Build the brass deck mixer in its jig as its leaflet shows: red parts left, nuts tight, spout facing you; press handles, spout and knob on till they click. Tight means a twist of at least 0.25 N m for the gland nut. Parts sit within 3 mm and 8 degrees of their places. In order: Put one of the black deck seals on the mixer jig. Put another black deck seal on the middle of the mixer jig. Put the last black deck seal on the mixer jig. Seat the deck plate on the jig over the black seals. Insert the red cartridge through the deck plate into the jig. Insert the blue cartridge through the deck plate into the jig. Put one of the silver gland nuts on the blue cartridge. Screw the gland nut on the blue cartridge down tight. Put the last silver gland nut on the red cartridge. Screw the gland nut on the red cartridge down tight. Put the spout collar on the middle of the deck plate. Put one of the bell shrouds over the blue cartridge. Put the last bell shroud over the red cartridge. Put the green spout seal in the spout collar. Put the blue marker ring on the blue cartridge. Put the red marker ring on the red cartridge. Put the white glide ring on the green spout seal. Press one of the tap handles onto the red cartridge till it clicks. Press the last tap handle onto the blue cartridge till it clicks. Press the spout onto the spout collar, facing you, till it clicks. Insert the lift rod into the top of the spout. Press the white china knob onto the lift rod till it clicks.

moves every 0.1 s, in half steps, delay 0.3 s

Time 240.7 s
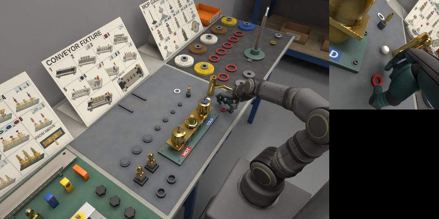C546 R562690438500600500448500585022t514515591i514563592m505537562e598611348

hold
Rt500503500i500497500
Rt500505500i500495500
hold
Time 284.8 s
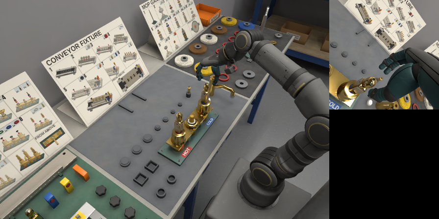C546 R538637427501600500421501561043t513512604i520567606m505567605e595611348

R541584611
R541590611
R539592608
R537584598501502502500
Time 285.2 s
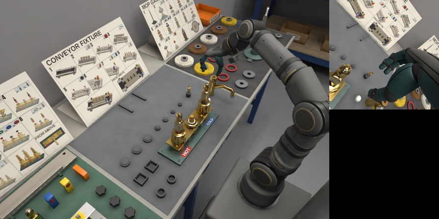C546 R544643443500600499420501560043t513512604i520567606m505567605e589609358

R532570582
R522546556
R512526530
hold
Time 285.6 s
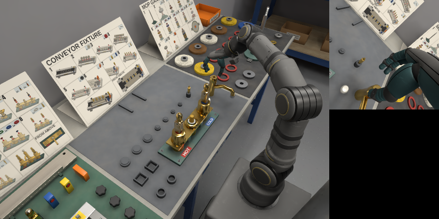C546 R550657459500600499420501561043t513512604i520567606m505567605e581610369

hold
hold
hold
R499510498504496503500
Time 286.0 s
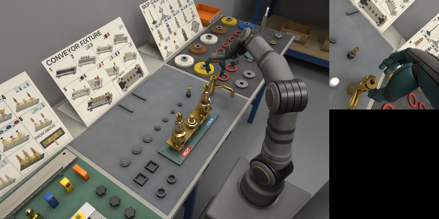C546 R552661464500600499421500561043t513512604i520567606m505567605e579611373

R498522496504494505500
R499544498504494505500
R499556498
R500550500
hold
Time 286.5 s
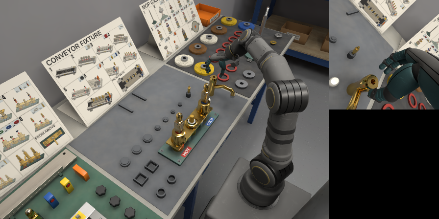C546 R552663464498600501420498560043t513512604i520567606m505567605e579611372

hold
Rt500504500i500497500m500497500
Rt500510500i500491500m500491500
Rt500513500i500487500m500488500
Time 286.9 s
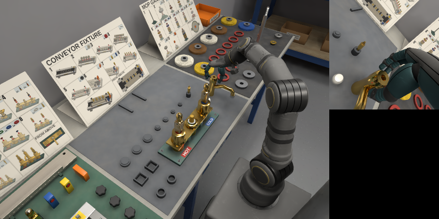C546 R552670463497600502419497559043t513512604i520567606m505567605e579611373

Rt500512500i500487500m500487500
Rt500502499i499498499m500499499
Rt501513496i498495498m500495497
Rt502524491i498490496m500491495
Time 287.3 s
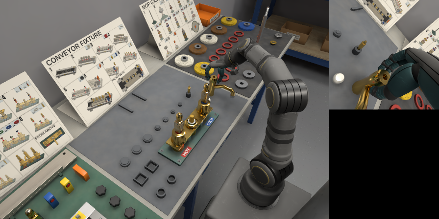C546 R552670463497600502419497559027t513519605i521559606m505559606e579611373

Rt503529489i498487496m499488495
Rt502524492i499488497m499489496
Rt501520494i498489497
Rt501519494
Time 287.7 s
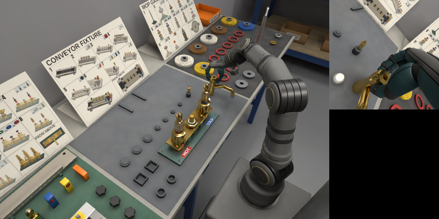C546 R552670463497600501419497559025t513521604i520558605m505558605e579611373

Rm501490496
Ri499489497
hold
hold
R498470501
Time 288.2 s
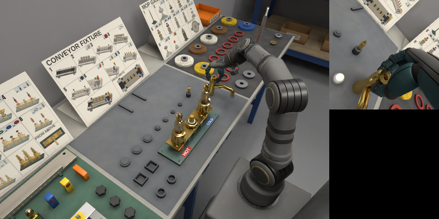C546 R552670463497600502419497559025t513521604i520558605m505558605e579611373

R497440499
R493402490t501522493i498489497m499489496
R487380477t502525492i498488497m499488496
R478372457499500498500t502527490i498486496m499487495
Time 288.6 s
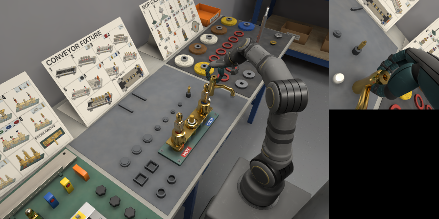C546 R552667464497600501419497559024t513521604i521557605m506558605e579611372

R470370441t503529489m500486495
R467372429498500496500
R465374426498500496500
R464376424
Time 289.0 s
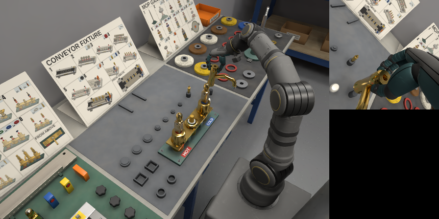C546 R549649458498600502419497559024t513521604i521557605m505558605e582610367

R462380423496500497500
R461384421496500497500
R459396417496498495500
R453424405
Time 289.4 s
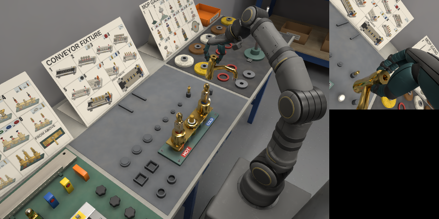C546 R544630447499600501419499559024t513521604i521556605m505558605e585609362

R447454390496500495500
R442480379496500495500
R442500381496500495500
R451532399
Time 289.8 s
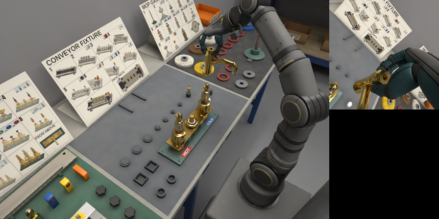C546 R536617433501600499419501558024t513521604i521556605m505558605e587609359

R461566421498500496500
R471598438498500496500
R475614447
R480612457496500497500
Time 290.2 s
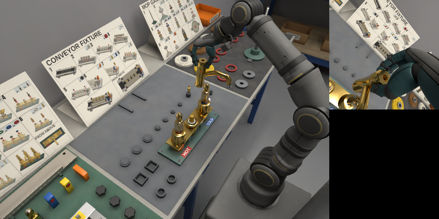C546 R528620416503600498419504559024t513521604i522556605m505558605e593610351

R483598464
R490566478t504529488i496486495
hold
hold
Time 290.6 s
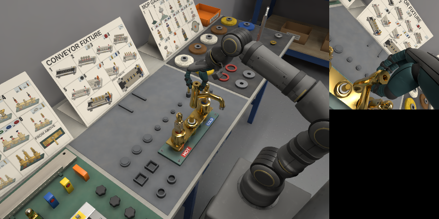C546 R525638408504600497419505559024t513521604i522557605m505558605e600612345

hold
hold
R498500501502496499500
R498506501
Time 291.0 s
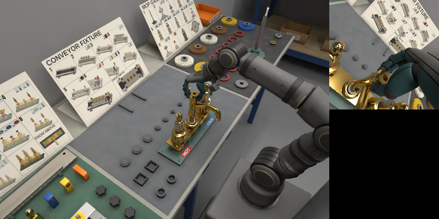C546 R524642407504600497419506559024t514521604i519557605m505558605e601613344

R498514501
R498522501499498498500
R500536500499498498500
R500546500
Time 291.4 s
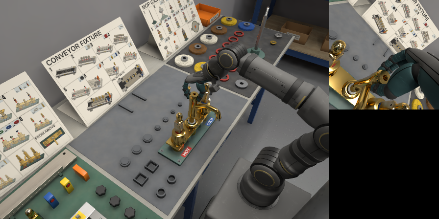C546 R524643407505600498418505557024t514521604i519557605m505558605e601613344

R500538500
hold
hold
hold
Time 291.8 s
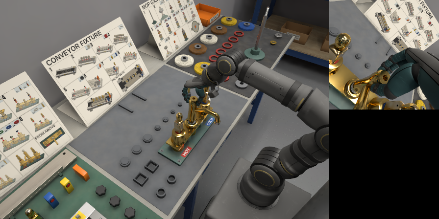C546 R524650407505600498418505557024t514521604i519557605m505558605e602613343

hold
R499500503499498498500
R499502503499496498500
R499508503t501528489i499486496
R501514502
R501518502
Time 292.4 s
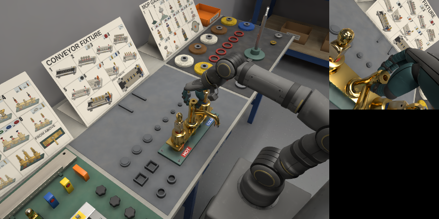C546 R524651407505600498417506556024t514521604i519557605m505558605e602613343

R500522500
R498522501
R498518501
R499502503
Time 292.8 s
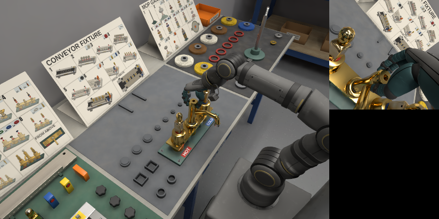C546 R524651407505600498417505555024t514521604i521557605m505557605e602613343

R499488503
R501486502
hold
hold
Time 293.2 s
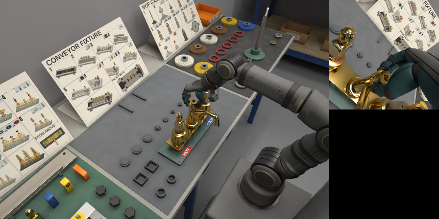C546 R524651407505600498417506555024t514521604i521556605m505557605e602613344

Rt502528489i497486495
hold
hold
R501496502
hold
hold
R501496502
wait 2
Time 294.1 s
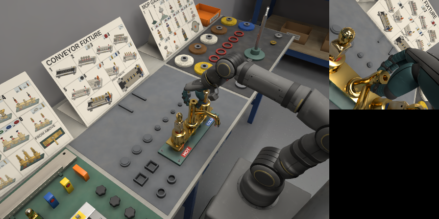C546 R524651407506600498417506555024t514521604i520557605m505558605e602613343

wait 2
R501500502t501520494i499490497m500490496
Rt500506499i500497499m500497499
Rt500499500i500501500m500501500
Rt500499500i499501500m500501500
Rt500498500i499502500m500502500
Rt500498500i499502500m500502500
Rt500494500i500506500m500506500
Rt499494500i500508500m500507500
Ri500505500m500504500
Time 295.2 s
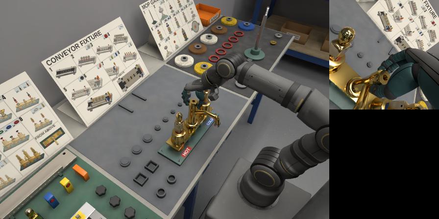C546 R524651407506600498417506555030t514518605i520560605m505561605e602613344

Rt499498500
Ri500499500
hold
hold
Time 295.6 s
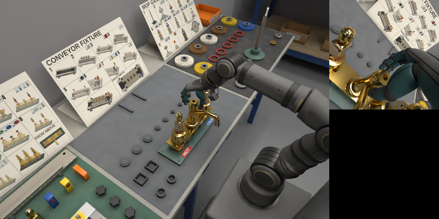C546 R524651406506600498417506555041t513512605i520566606m505566605e602613344

R498464501501500502500
R499432507
R499416531501506502500
R500422562501510502500t500503500i500497500m500497500
R503440600501518502500t500505500i500495500m500495500
R502454627502522504500t500505500i500495500m500495500
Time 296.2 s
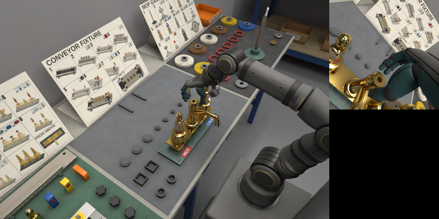C546 R524644407505600498417505556041t513512605i520566606m505566605e601613345

R503470640502526504500t500505500i500494500m500495500
R504490637502524504500t500505500m500496500
R504530622504522503500t500504499i500497499m500498499
R503572607504520503500t501513497i499493498m500493498
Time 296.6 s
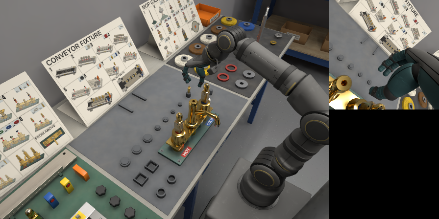C546 R524635424503600498423504564031t513517605i520560606m505561605e592610353

R503606596504518503500t500502500i500499500m500499500
R503624591504516503500t500508498i500496499m500496499
R504630589504516503500t499495501i501503501m500502501
R502632585504516503500
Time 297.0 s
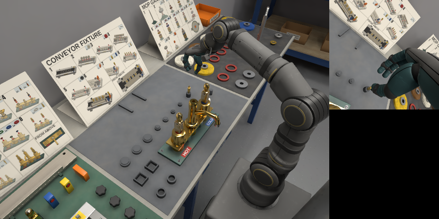C546 R525643442502600498431502572016t514526603i519554604m505555604e584609360

R502622576504514503500
R504606565504512503500
R502572543i500501500m500501500
hold
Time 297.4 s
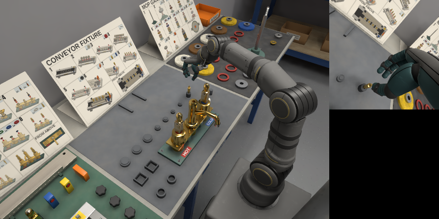C546 R525662455500600499437501578022t513522604i520557605m505557605e579610367

R500516509500502500500
hold
R500502500
hold
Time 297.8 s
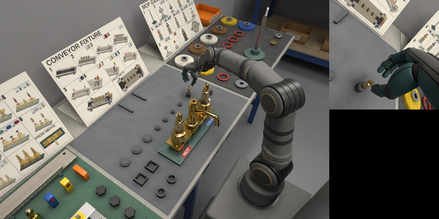C546 R526671461500600500440500580024t513521604i520558605m505558605e576611371

R500502500
R499516498
R499534498501500502500
R499550498
R500554500
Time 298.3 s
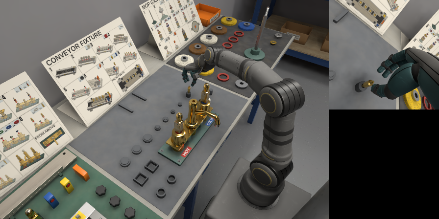C546 R526672461500600500440500580024t513521604i520558605m505558605e575611371

R500542500
hold
hold
Rt500502500i500497500m500497500
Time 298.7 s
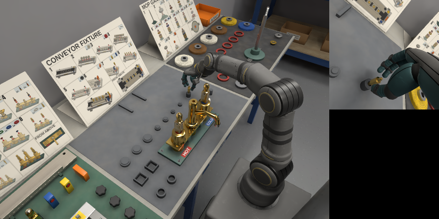C546 R526680461499600500440499580024t513521604i520558605m505558605e575611372

Rt500504500i500495500m500495500
Rt500504500
Rt500504500i500495500m500495500
Rt500503500i500495500m500495500
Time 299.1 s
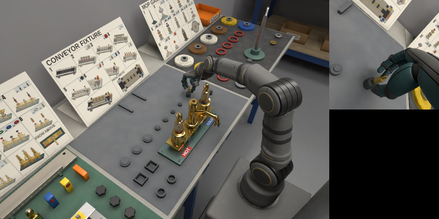C546 R526681460499600500440499580021t513522604i520555605m505556605e575612373

Rt500503500i500495500m500495500
Rt500503500i500495500m500495500
Rt500504500i500495500m500495500
Rt500504500i500495500m500495500
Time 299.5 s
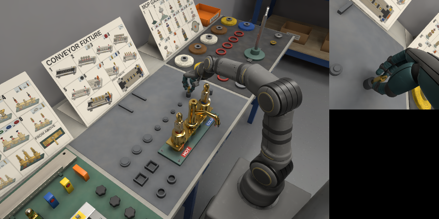C546 R526681460499600500440499580011t513527604i520550605m505550605e575612373

Rt500501500i500495500m500499500
Rt500505499i499498499m500498499
Rt501508497i498498498m500497497
Rt501507498m500497498
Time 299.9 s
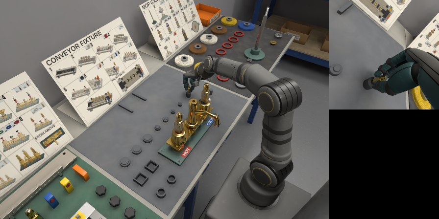C546 R526681460499600500440499580006t513527605i521545606m505547606e575612373

Ri499497499m500496498
Rt500506499
hold
hold
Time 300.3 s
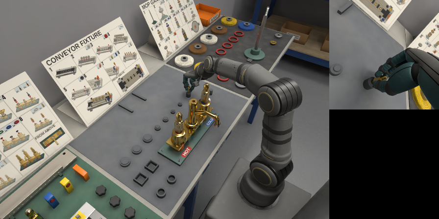C546 R526681460499600500440499580005t513529604i520546605m505547605e575612373

hold
R501472502
R499444498
R499410483
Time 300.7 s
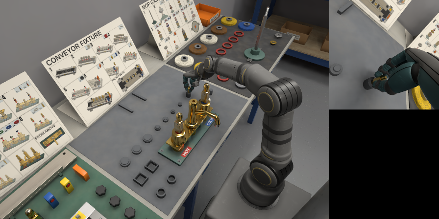C546 R526681460499600500440499580005t513528605i520546606m506547605e575612373

R498394463
R499388441
R499388423
R499392412499498498500t499508498
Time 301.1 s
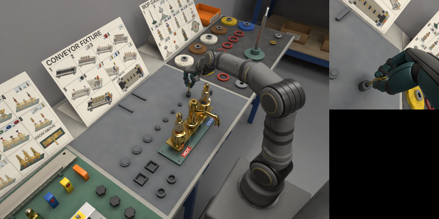C546 R526670458499600501440499580005t513528605i520546606m506547605e577611369

R499392408i499496499m499495499
R497396404t499509497
R497400400t500508497
R497408393m500495497
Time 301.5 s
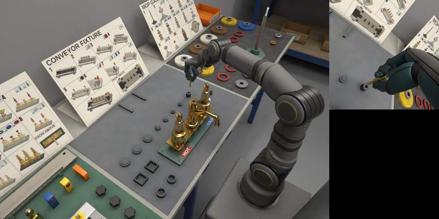C546 R525653446499600501439499579005t513529605i520546606m506547606e585609360

R497418384
R496428378497498499500
R496440374
R496454383
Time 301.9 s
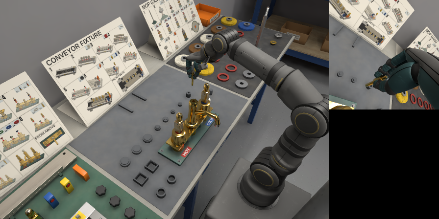C546 R525638430499600501439499579004t513529604i520545606m505546606e592610352

R497468400499498498500
R497482433
R498490463
Rt499507498m500495498
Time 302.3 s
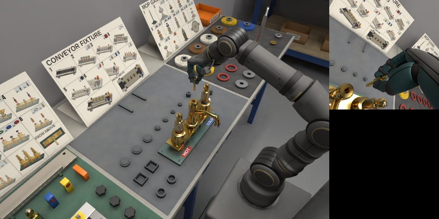C546 R524630411500600501439499579004t513529604i520545606m505547606e598612345

Rt499506499i500497499m500496499
hold
hold
R499514503501500502500t500506498
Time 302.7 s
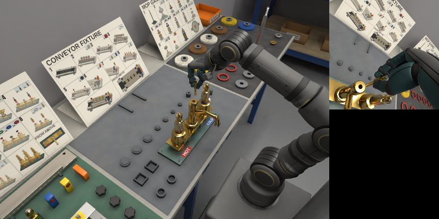C546 R524629406500600501438500579005t513529604i520545606m505547606e600613344

R498526505
R498536505502500504500
R498538505
R499530503
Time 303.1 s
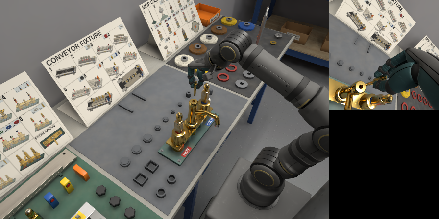C546 R524630406500600501438499579005t513529605i521545606m506547606e600613343

R499522503503500501500
R499516503
R499514503
R499514503500500500500
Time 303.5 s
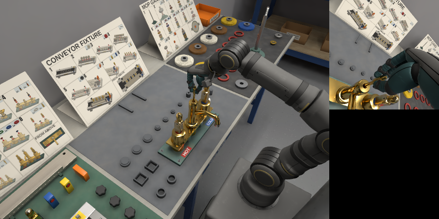C546 R524635407498600501438498579005t513529605i521545606m506547606e602614342

R499516503i499498499m500495497
R501524502
R501530502
R500536500
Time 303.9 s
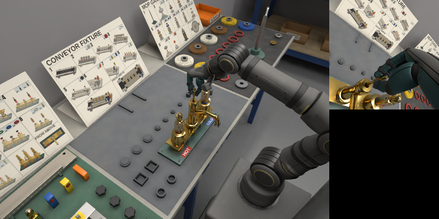C546 R524638407498600502438497579005t513529605i521545606m506547606e602614341

R498536501
R498528501
hold
hold
